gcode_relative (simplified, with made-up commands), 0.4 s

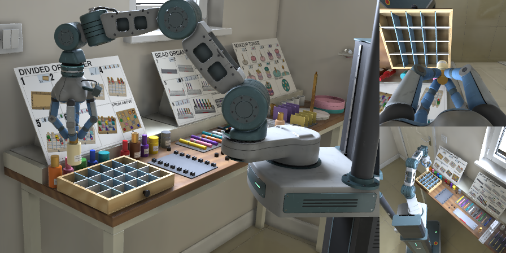R 650 -87 172, 0 0 -100, 100 -1 0, 18, tips 0 -18 157, 18 0 157, 0 19 157, -19 0 157. Base. Camera 512 1222 589, -13 -95 -29, -99 12 5

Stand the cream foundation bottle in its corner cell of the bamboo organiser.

G91 G1 X0.2 Y-1.2 Z-53.0 A0.0 B0.0 C0.0 S3.3
M100 (middle) -1.0 -1.2 -1.0
